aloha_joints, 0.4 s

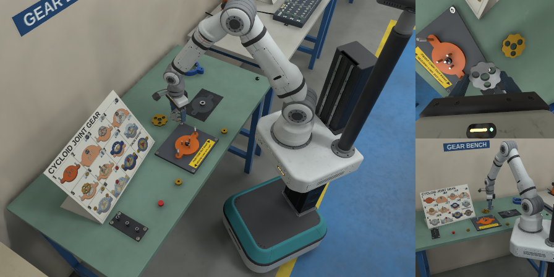R joints 42 33 114 0 33 -51, 420 -323 103, 0 0 -100, 17 -99 0, 72. Torso joints 580. Base. Camera 728 656 1199, -26 -57 -78, -91 42 0
[0.729, 0.575, 1.989, -0.007, 0.578, -0.895, 0.65, 0.580, 0.000, 0.000, 0.000]

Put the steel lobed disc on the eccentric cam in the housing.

[0.540, 0.541, 2.169, 0.003, 0.432, -0.950, 0.56, 0.580, 0.000, 0.000, 0.000]
